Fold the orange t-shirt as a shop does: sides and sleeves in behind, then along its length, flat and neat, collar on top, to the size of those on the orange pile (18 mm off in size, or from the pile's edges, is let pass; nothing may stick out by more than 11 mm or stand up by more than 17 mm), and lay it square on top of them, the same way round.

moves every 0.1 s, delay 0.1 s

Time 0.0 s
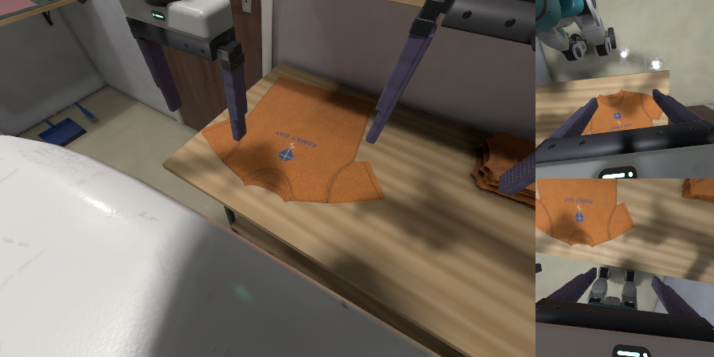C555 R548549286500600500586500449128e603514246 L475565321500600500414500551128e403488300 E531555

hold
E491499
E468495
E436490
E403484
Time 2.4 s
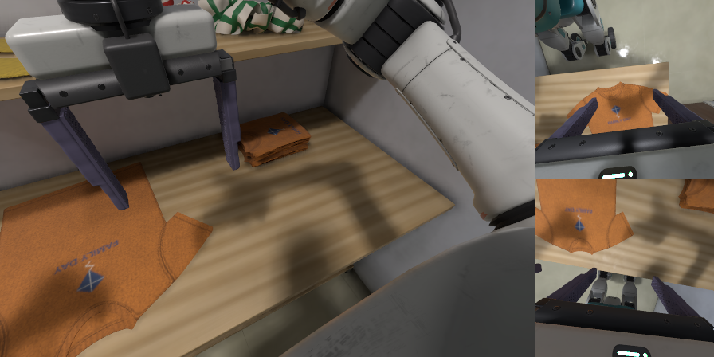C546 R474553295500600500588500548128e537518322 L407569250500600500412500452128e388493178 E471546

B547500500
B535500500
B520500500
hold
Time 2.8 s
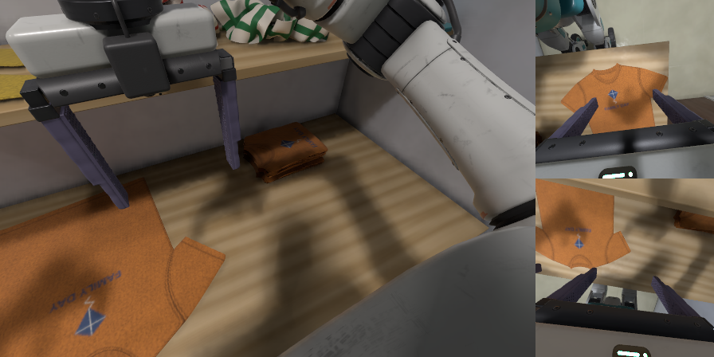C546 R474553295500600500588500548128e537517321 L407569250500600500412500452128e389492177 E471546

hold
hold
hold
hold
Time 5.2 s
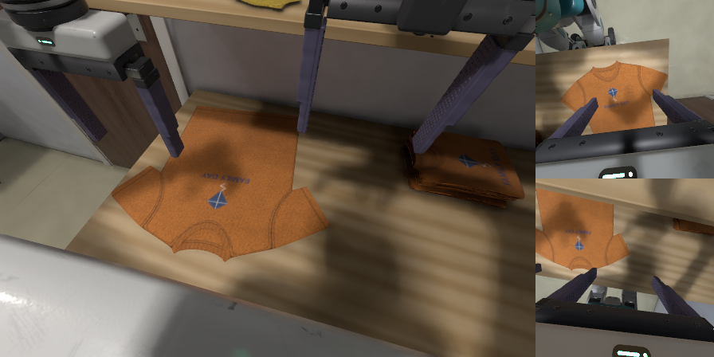C555 R529550297500600500597500475128e593514273 L449565309500600500403500525128e386489269 E514554

L483504506502495501500
L477507508503493501500
L472510510504492501500e483517488
L468513510504491501500e481521486
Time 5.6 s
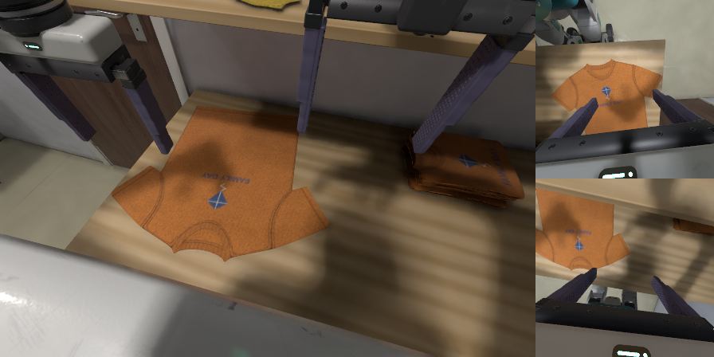C555 R529550297500600500597500475128e593514273 L443567312499600504402499518128e382493266 E514554

L467517509505490501500e480527486
L469522508505490501500e479534487
L473527507504491500500e482538490
L479531506504493500500e485545494
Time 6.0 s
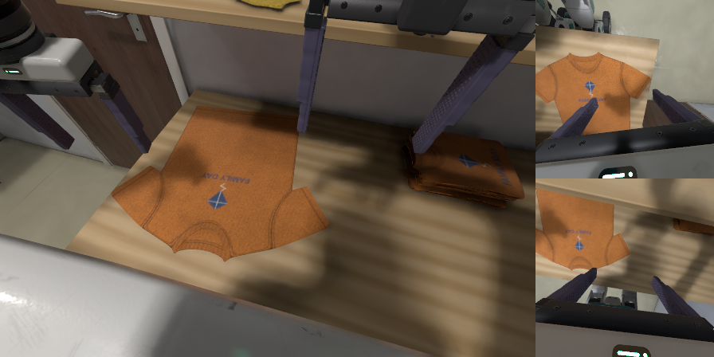C555 R529550297500600500597500475128e593514273 L429575316498599510400498503128e373506260 E514554

L488534506504494500500e489549499
L498535506504496500500e494548504
L509534508505499500500e498549509
L519531510506501500500e504550514
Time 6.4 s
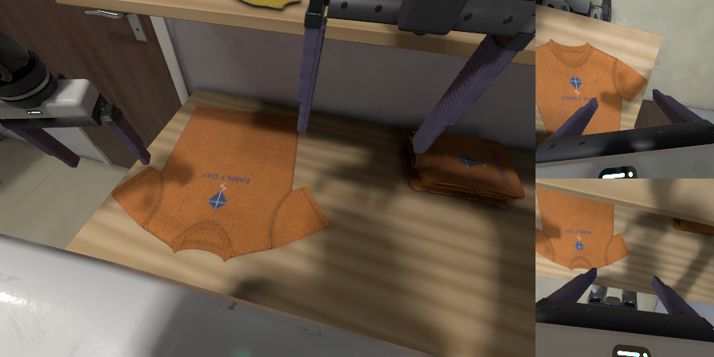C555 R529550297500600500597500475128e593514273 L423589319498599515400499494128e368527260 E514554

L528527510506502499500e510547519
L536520512507504499500e515540524
L541515512508506499500e520536526
L543509512509507500500e520529526
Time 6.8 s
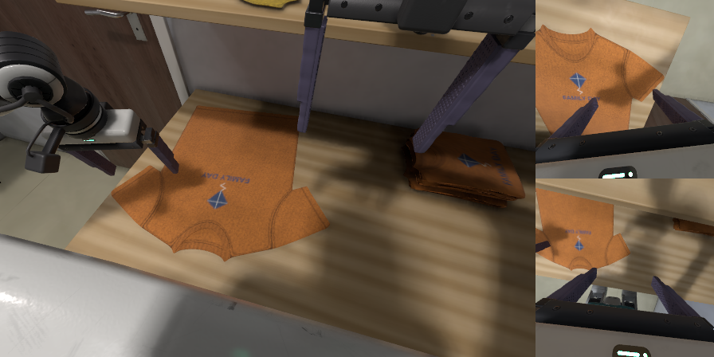C555 R529549297500600500597500475128e593514273 L435601323500597524400501497128e372547268 E514554

L542504511509508500500e522522526
L540500510509507499500e521517523
L536497508509506499500e520513520
L531496505508506499500e516509516
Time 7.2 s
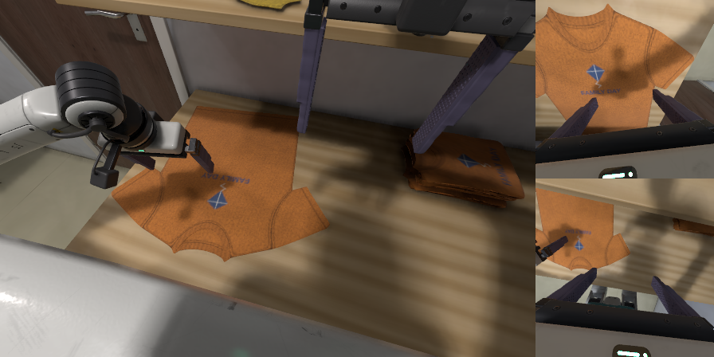C555 R529550297500600500597500475128e593514273 L453603328504593537400501508128e382558279 E514554

L525495503506505499500e514505514
L518496502504504500500e509504510
L510498502503502500500e505502505
hold
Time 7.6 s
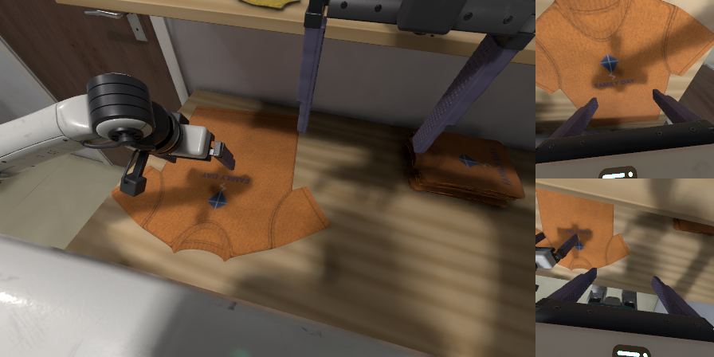C555 R529549297500600500597500475128e593514273 L465601330507589545401500516128e388561286 E514554

L501500500
hold
hold
R499504498500505500460e503495497 L501502502500500500460
R498508496500509500460e506490494 L503504504500500500460
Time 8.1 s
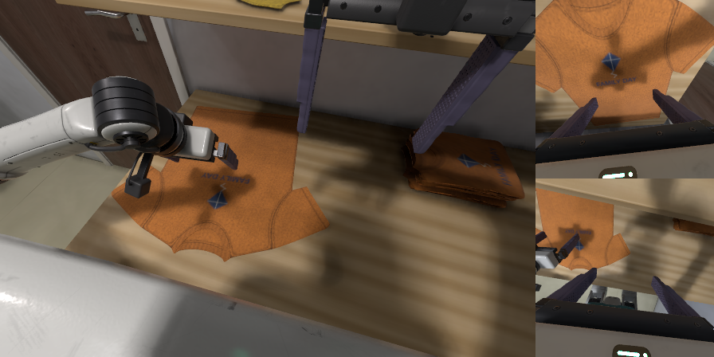C555 R529550297500600500597500475128e593514273 L466601330507588547401500516128e389561286 E514554

R498509495500511500460e506487492 L505505505500500500460
R498509495500512500500e506487492 L506505505500500500460
R498509494500512500500e505487492 L506505506500500500460
R497509494500512500500e505487492 L505505506500500500467
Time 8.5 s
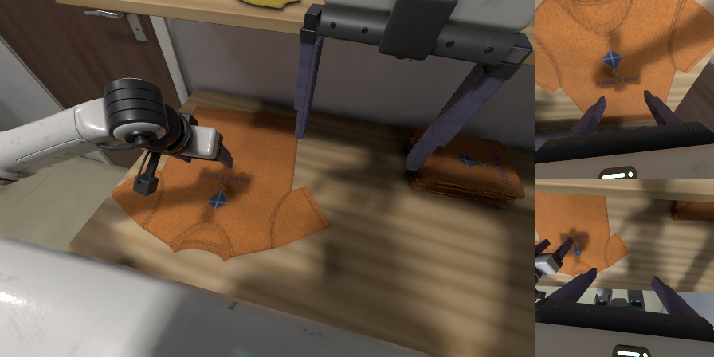C555 R528553295500600500592500460128e596509271 L467603332507588546401500516088e391563288 E514554

R497510495500513501460e503493495 L505505506
R497511495500513501463 L506505507
R497511495500513500500 L507505508
R496511495500514500500 L506505508
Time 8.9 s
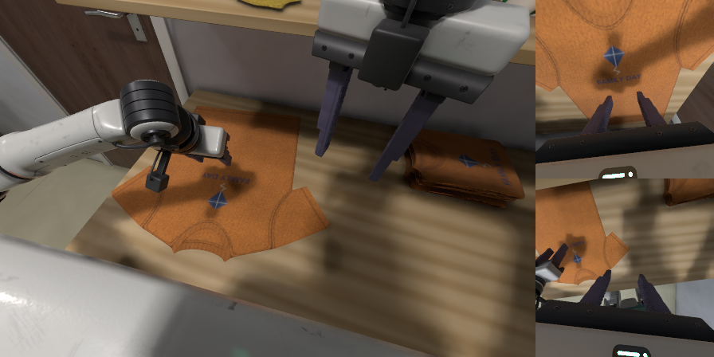C555 R527558292500600500582500443055e597506268 L470605335507588546401500516055e394564289 E514554

R495512495500514500500 L506506507
R495512494500514500500 L506506508
R495512495500515500500 L507505509
R495513495500515500500 L507505509
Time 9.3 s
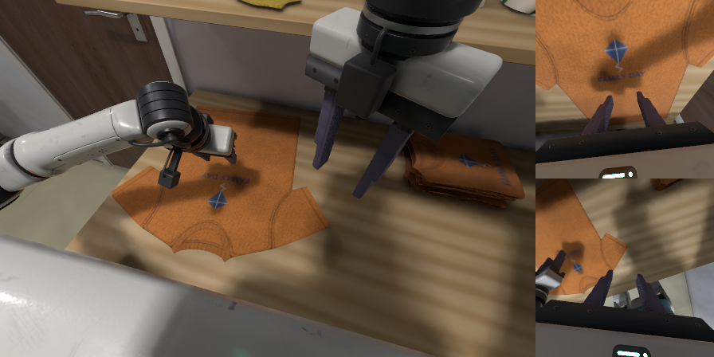C555 R525563290500600500568500427055e597506269 L473608339507588546401500516055e397566291 E514554

R495513495500515501500 L507505509
R495513495500516501500 L508505510500501499500
R495513496500516500500 L507505510
R494513496499516500500e496498502 L507505510
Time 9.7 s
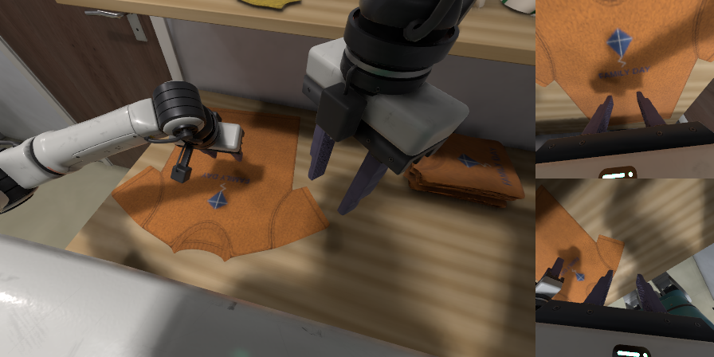C555 R523569288500600500548500413055e596507270 L476610343508588546401500516055e400567292 E514554

R494513496500516500500e496499502 L508504511
R494513497500516500500e496507505 L508504511
R494514497500517500500 L508505511
R493514497500517501500 L508504512
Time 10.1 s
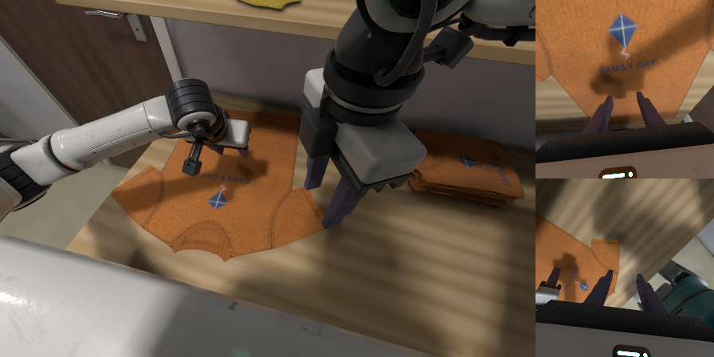C555 R521575286501600500525500403055e594508271 L479612348508588546401500517055e404569294 E514554

R493514497500517501500 L508503512
R494514498500517500500 L508503512
R494514498500517500500 L508504512
R493514499500517500500 L508503512
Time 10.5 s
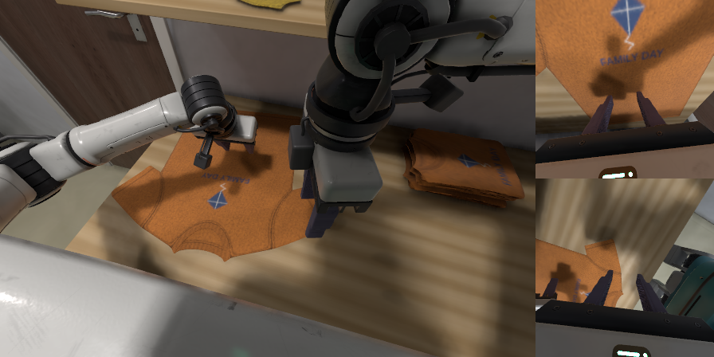C555 R518581285500600500499500400055e592509273 L483614353508588546401500517055e408569297 E514554

R493514499500518500500 L508502512
R493514499500518500500 L508502513
R493514500500518500500 L508503513
R493514500501518501500 L509503513
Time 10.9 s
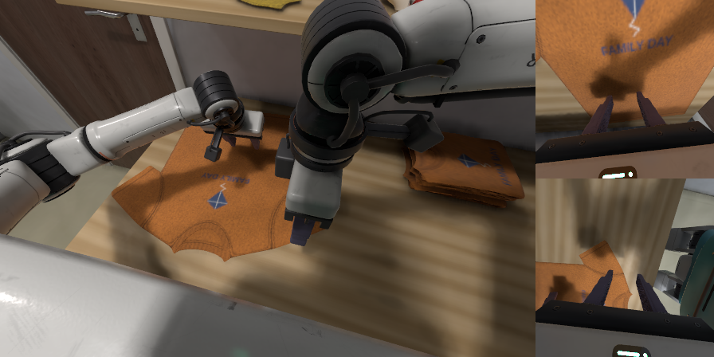C555 R515587285500600500472500404055e588510275 L486615358508588546401500517055e413569299 E514554

R492515500501518501500 L509502514
R492514500500518500500 L509502514
R491514500500518500500 L508502514
R490514500500518500500e490500504 L508502514
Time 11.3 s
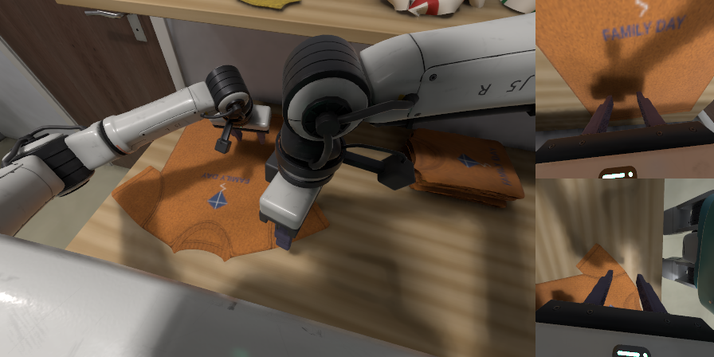C555 R511594285500600500447500415055e585512277 L490617364508588546401500517055e418569301 E514554

R490513501500517500500 L509502514
R490513501500517500500 L508502514
R490513501500517500500 L508501515e514501503
R490513501500517501500 L508501515
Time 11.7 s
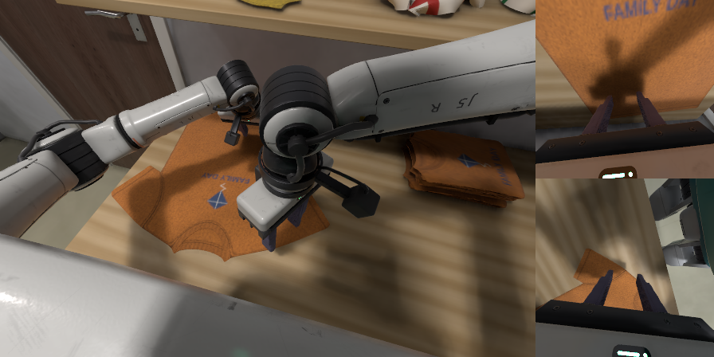C555 R507600285500600500426500433055e579513279 L494618371508588546401500517055e423568303 E514554

R490513501500516501500 L508502514
R490513501501516500500 L508502514
R489512502501516500500 L508502514
R489512502500515500500 L508500514
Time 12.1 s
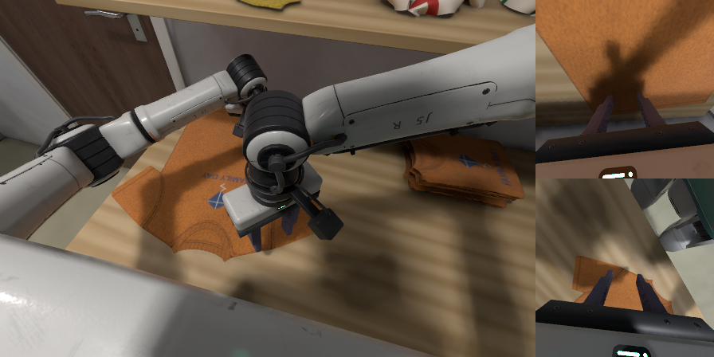C555 R502606285500600500411500454055e574516281 L497619377508589546401500517055e430568305 E514554

R490512502500515500500 L507500514
R490512502500515500500 L507501514
R490511501500514500500 L508501514
R490510502500514500500 L507501513
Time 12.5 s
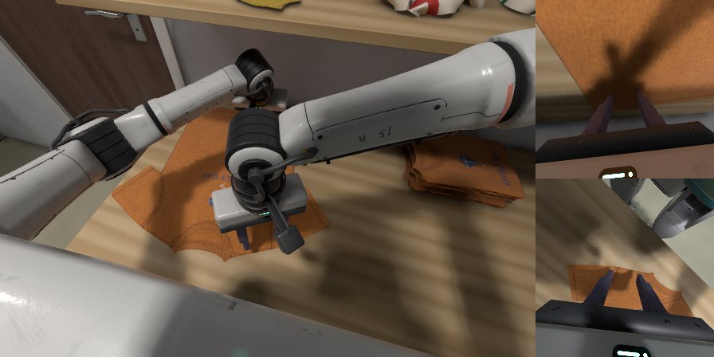C555 R498611286500600500403500476055e568519282 L501619383508588546401500517055e436566307 E514554

R490510502500513501500 L507500513
R490511502501513501500 L506500513
R491511502501513500500 L506500512
R491509503500512500500 L507500512
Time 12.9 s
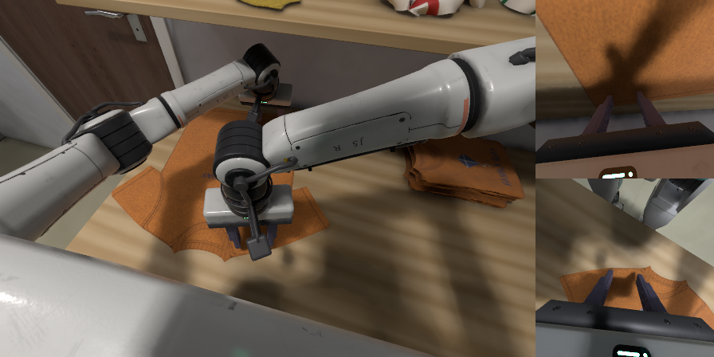C555 R493616287500600500400500496055e564521283 L504619389508588546401500517055e442563308 E514554

R491509502500512500500 L506500512
R492509502500511500500 L506500511
R495505501500506500500
L501500502
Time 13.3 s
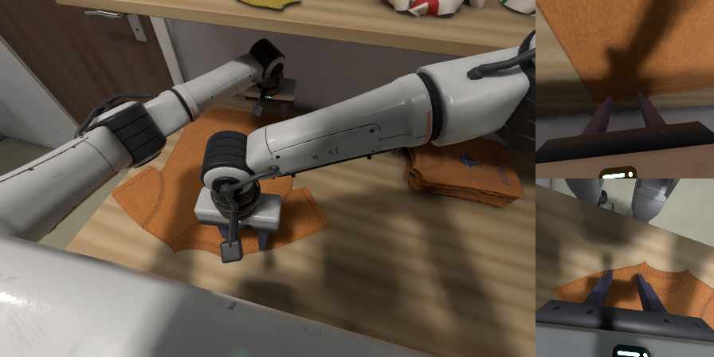C555 R490620288500600500401500515055e559524284 L506619394508588546401500517055e449560309 E514554

hold
hold
R500502500 L500502502
R500504500 L500504504
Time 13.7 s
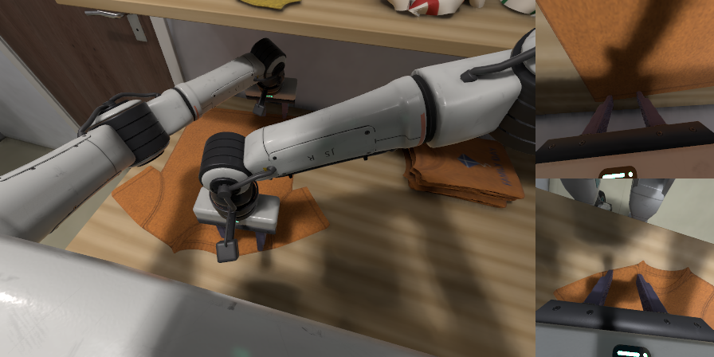C555 R489620288500600500401500516055e559524284 L507619395508588546401500517055e450560309 E514554

R500506500 L501504505500499500500
R500506501500501501500 L501504506
R500506501 L501505506
R500505501 L501504505
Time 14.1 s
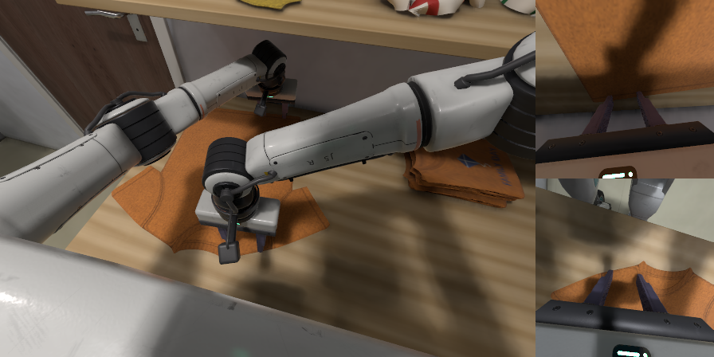C555 R489623288499600500401499517055e559526284 L507621397508588546401500516055e453559309 E514554

hold
hold
hold
L500501500
hold
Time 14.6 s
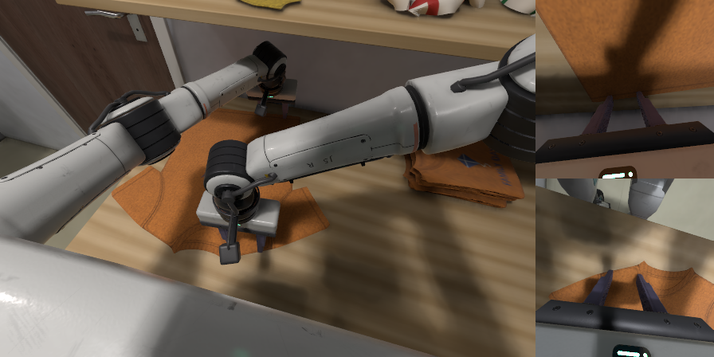C555 R489624288499600500401499517055e559527284 L507622398508588546401500516055e455559309 E514554

hold
R500501500 L500502500
L500503500
R500502500 L500504500
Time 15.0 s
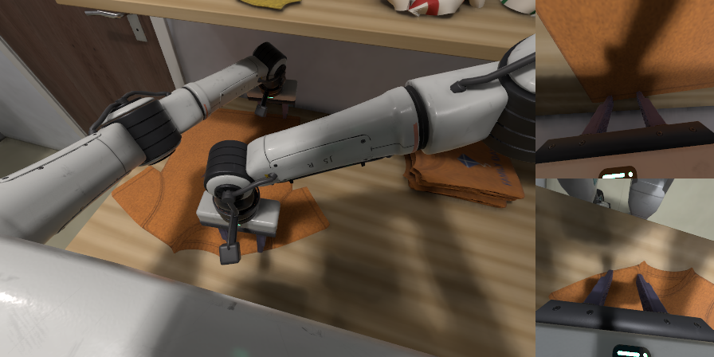C555 R489624288499600500401499517055e559527284 L507623398508588546401500516055e455559309 E514554

L500503500
L500503500
R500501500 L500503500
L500504500
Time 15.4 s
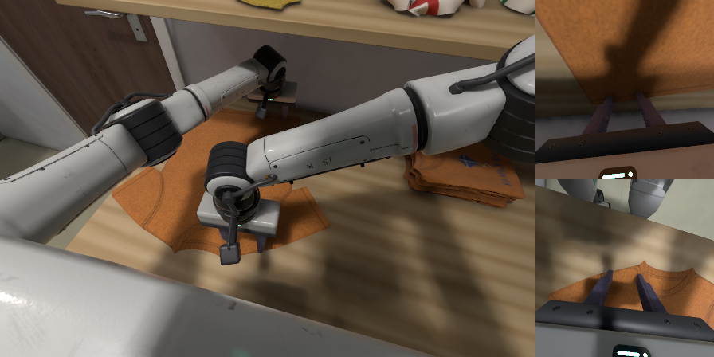C555 R489624288499600500401499517055e559527284 L507624398508588546401500516055e455559308 E514554

R500502500 L499504500
L499505500
R500501500
R500501500
R500502500
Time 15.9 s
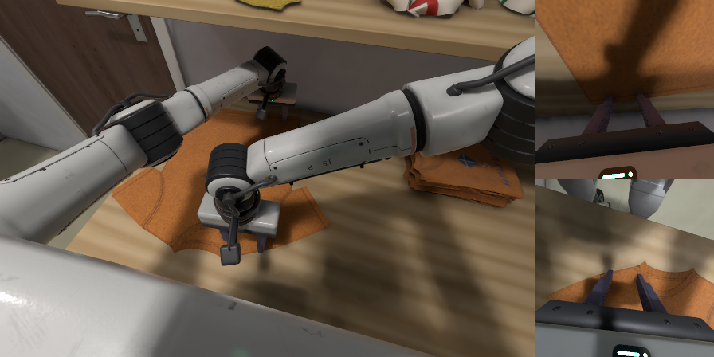C555 R489625289499600500401499517055e558527285 L507624399508588547401500516055e456559309 E514554

hold
hold
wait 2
R500502501
hold
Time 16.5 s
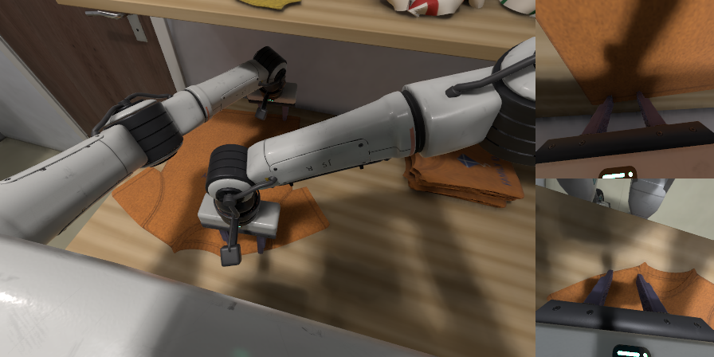C555 R489626288499600500401499517055e558528285 L507624399508588547401500516055e456559309 E514554

hold
R500502500
hold
hold
R500503500
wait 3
R500502500500500500500
hold
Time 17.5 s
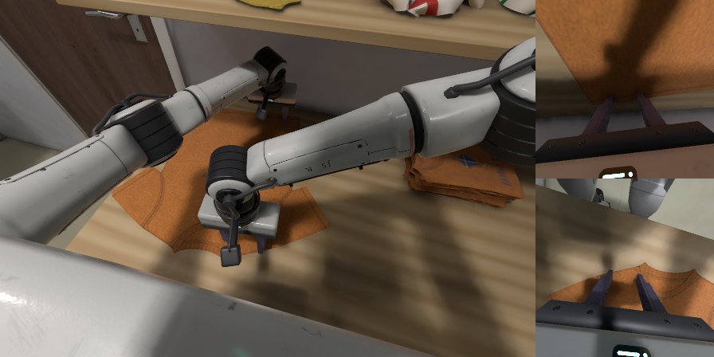C555 R489626288499600500401499517055e558528285 L507624399508588547401500516055e456559309 E514554

hold
R500503500500500500494 L499505500500500500493
hold
hold
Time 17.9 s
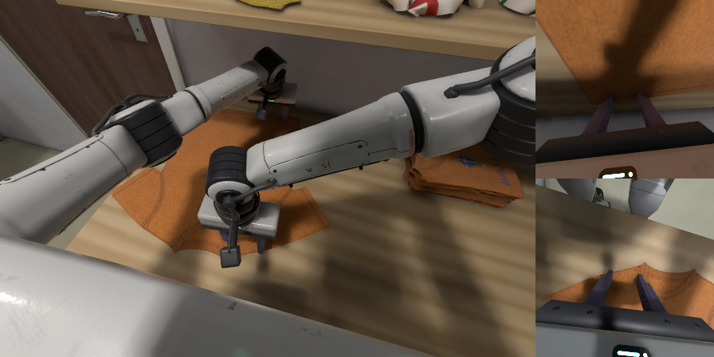C555 R489626288500600501401499517055e558528285 L507624399508588547401500516055e455560309 E514554

R500502500 L499505500499500500504
hold
hold
R500503500499500500494 L499505500499500500494
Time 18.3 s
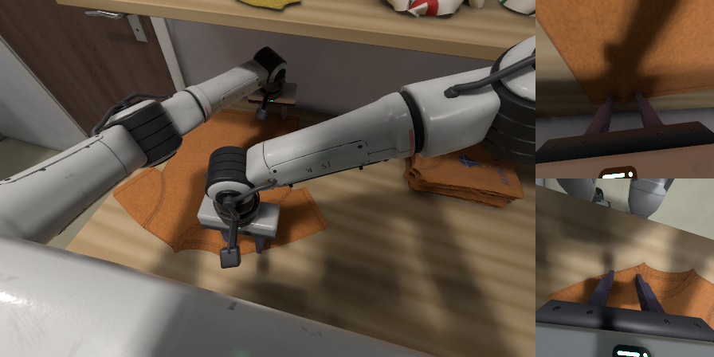C555 R489626288499600501401499517049e558528285 L507624399508588547401500516049e455560309 E514554

hold
hold
hold
R501502500500499500495 L499505500500499500494
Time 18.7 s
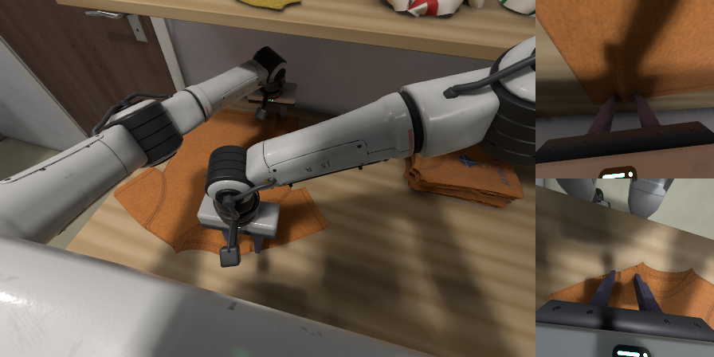C555 R489626288499600500401499517043e558528285 L507624399508588547401500516043e455559309 E514554

hold
hold
hold
R500503501500500500493 L499505500499500500494
